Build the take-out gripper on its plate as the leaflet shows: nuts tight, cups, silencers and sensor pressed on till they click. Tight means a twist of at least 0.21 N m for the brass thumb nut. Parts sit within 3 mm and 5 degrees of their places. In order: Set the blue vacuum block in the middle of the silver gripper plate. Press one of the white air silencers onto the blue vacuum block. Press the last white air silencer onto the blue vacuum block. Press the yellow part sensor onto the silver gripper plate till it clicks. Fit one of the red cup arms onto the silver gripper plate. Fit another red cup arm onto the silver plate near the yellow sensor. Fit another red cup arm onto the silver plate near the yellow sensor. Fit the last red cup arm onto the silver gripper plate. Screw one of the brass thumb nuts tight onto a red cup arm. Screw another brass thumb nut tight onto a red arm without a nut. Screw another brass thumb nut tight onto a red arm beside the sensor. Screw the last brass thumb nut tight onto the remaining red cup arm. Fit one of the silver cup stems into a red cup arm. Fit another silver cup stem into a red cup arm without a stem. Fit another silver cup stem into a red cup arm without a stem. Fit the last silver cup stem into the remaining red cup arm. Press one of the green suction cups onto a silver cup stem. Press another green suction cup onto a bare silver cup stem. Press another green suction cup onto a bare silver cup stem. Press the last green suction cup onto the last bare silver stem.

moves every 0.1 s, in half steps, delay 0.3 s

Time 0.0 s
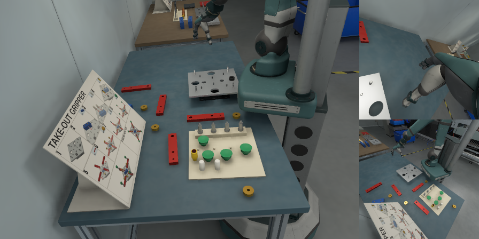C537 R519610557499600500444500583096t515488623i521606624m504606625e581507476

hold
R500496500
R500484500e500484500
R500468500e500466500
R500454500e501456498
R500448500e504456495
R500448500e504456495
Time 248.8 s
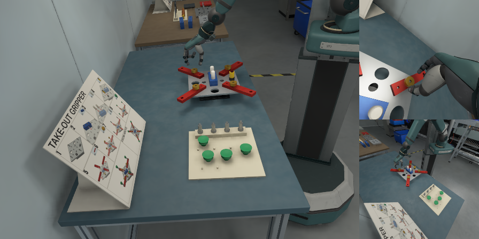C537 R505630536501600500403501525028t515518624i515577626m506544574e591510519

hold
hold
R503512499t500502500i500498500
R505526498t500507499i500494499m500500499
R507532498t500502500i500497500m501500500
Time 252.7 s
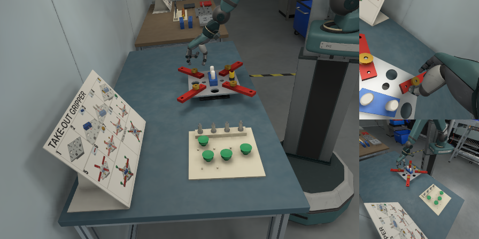C537 R511625528499600497403500524031t515517624i513583625m506544575e595504515

R580500420501482498500
R578504421501480498500
R577518423501480498500
R573534430501482498500
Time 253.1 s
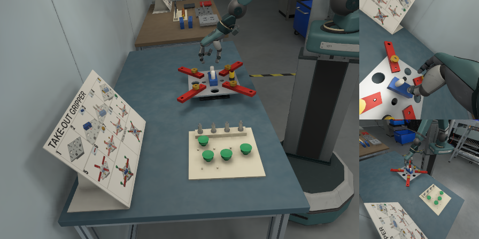C537 R526620513499600499401499513028t515517624i515577625m506544575e607495509

R551552450501486498500
R527560469
R510544484498496499500
hold
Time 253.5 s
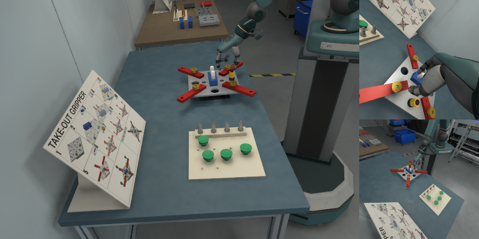C537 R542623499500600500400500499028t515517624i515577625m506544575e612492503

R503502497500500500500
hold
hold
hold
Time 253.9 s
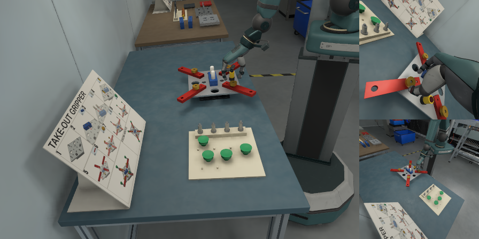C537 R546631495500600500400500496028t515517624i515577625m506544575e605496502

hold
hold
hold
R501500498
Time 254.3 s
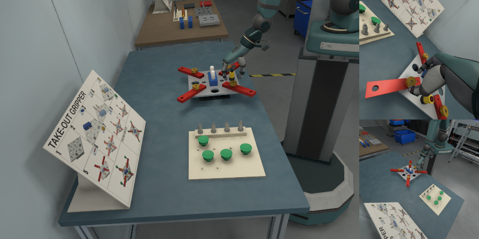C537 R546631495500600500400500496028t515517624i515577625m506544575e605496502

hold
R501500498500500500500
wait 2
R501512498t500502500i500497500m500500499
R501524498t501511499i501489499m500500498
R499530497t501503500i501496500m500500499
R499528496500498500500t501513498i501488498m500500498
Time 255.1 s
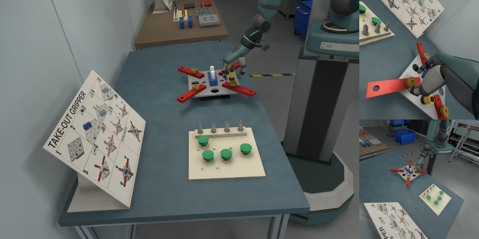C537 R546631494500600499400500496028t515517624i515577625m506544575e605496501

R496516475500492500500t499497501i499503501m500500501
R495504458499488502500t499496501
R522500467t499493501
R547500491500496500500t500497500
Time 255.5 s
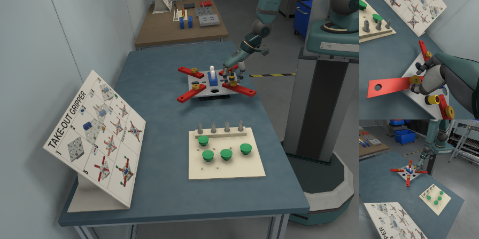C537 R546637494501600499400501495017t516524624i516569625m506544573e600500501

R535500516500504500500
R507500530500508500500
R493502532500510500500
R495500528i499500499
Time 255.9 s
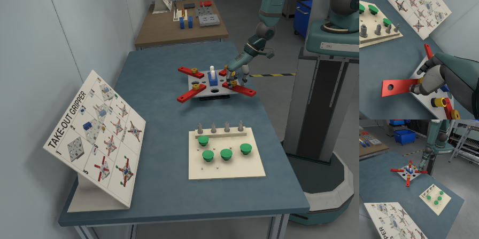C537 R550637489500600500401500490023t515520625i515573626m506544574e601500498

R498500525i498500499
R499500521501504498500i496499499
Ri495497499
hold
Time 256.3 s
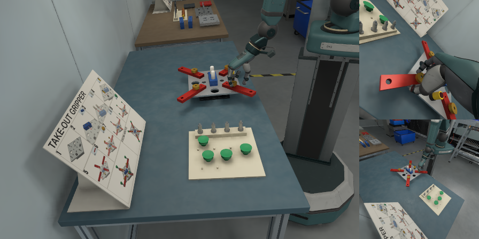C537 R551637492499600500400499494024t515520624i518575626m506544574e601499500

R500500519i494495499
R499500523500506500500
R499500527i494494499
Ri494493499
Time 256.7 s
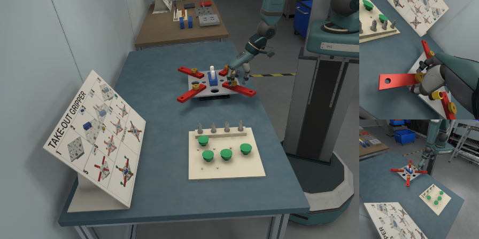C537 R551637492500600500400500494025t515520624i519576626m506544574e601499500

Ri493492498
hold
Ri498488498
Ri499486498
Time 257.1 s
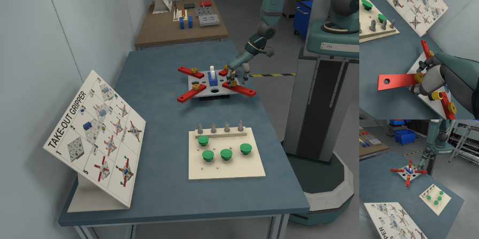C537 R550637493500600500400500494026t515520624i518578626m506544574e601499500

R507500504i500485498
Ri500484498
R508500507501502498500i501483498
R511500523501506498500i501483497
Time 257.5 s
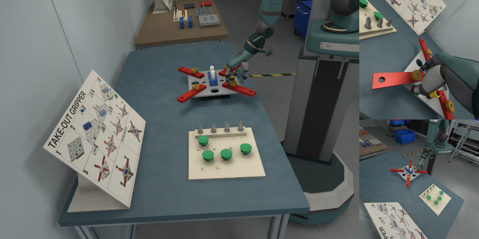C537 R550637496500600500400500496027t515520624i513579625m506544574e600499502

R500502530500508500500i501482497
R461502521500506500500i501483497
R435500493500498500500i501489498
R451500445501486498500i499503501
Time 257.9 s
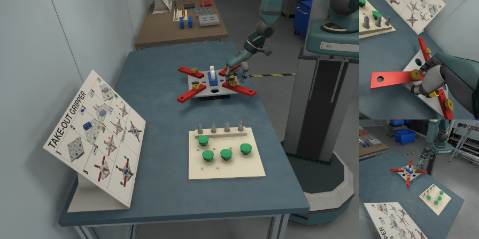C537 R550637497500600500400500498025t515520624i513577625m506543574e601499502

R498500419500478500500i499510502
R549498436499484502500t511508500i499511502
R572498474499494502500t515513500
R554500510500502500500t504505500
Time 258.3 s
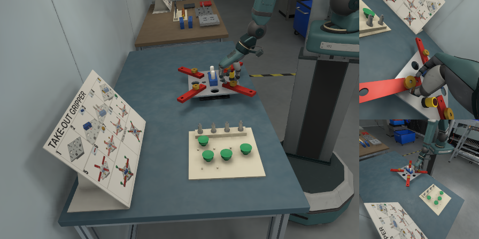C537 R542638496501600500400501496024t505514624i516562623m506543574e598501502

R518500527498508499500t500501500
R497500533500510500500t498499500i500501500
R495500532500510500500t499499500
R499500529
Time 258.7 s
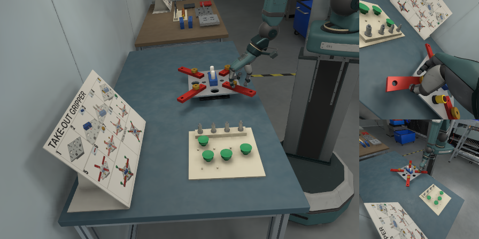C537 R552637489500600500401500489021t517522624i515572625m506544574e601499498

R500500523i498498500
Ri496496499
R502500520501504498500i495495499
Ri495494499
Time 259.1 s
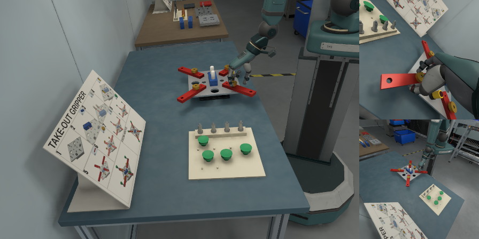C537 R551637492500600499400499494024t515521624i519577626m506544574e601499500

Ri494493499
R502502520
Ri494492499
Ri494491498
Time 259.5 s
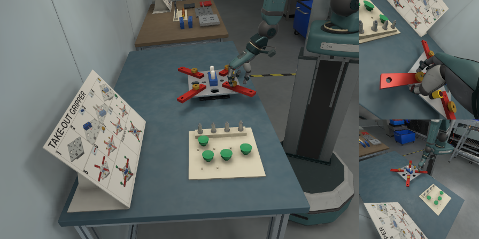C537 R551637492500600500400500494025t515521624i519577626m506544574e601499500

R502500526500506500500i494491498
R500502530i494490498
hold
R503500528i493489498
hold
Ri493488498
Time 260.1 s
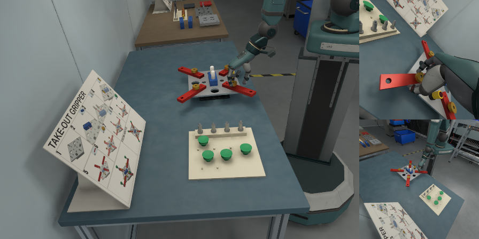C537 R551637492499600500400499494024t515521624i518576626m506544574e601499500

R502498524499508497500
R498492506494508498500i494487497
R496480492492506497500
R497462497
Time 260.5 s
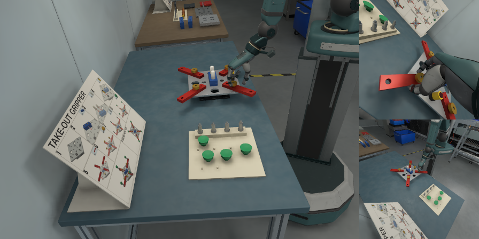C537 R551637492499600500400499494024t515521624i516576626m506544574e601499500

R502456501
R502474501i498504500
Ri499508501
R497500501i500508501
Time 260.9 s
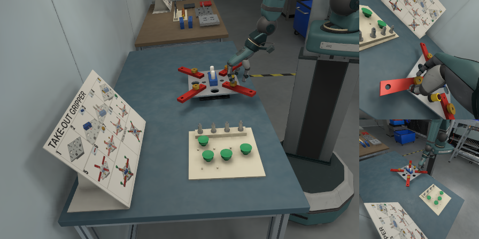C537 R550632490501600496400501496019t515521624i515565624m506543574e605497500

hold
Rt500499500
Rt500495501i501507502m500500506
R499500502t500484502i502514502m499505525
